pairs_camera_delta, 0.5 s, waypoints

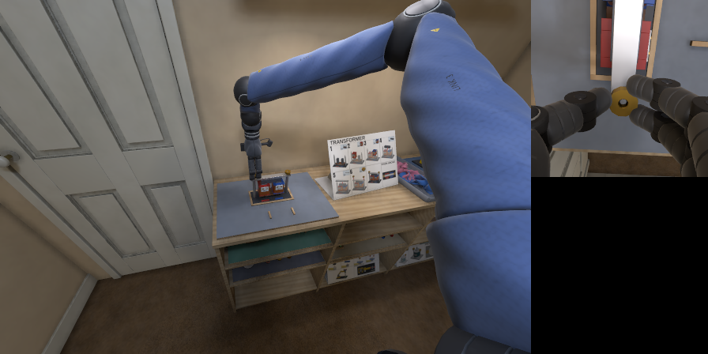R -53 -17 811, 0 81 59, 21 58 -79, 14, tips 0 -19 175, 15 16 177, -15 21 178. Camera 627, 0 -81 -59

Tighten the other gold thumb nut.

position x=+2 y=+1 z=-2 rotation rx=+0.0 ry=+45.4 rz=+33.0 grip=-14 thumb thumb_x=+0 thumb_y=+21 thumb_z=-10 index index_x=+0 index_y=-15 index_z=-6 middle middle_x=+0 middle_y=-19 middle_z=-7
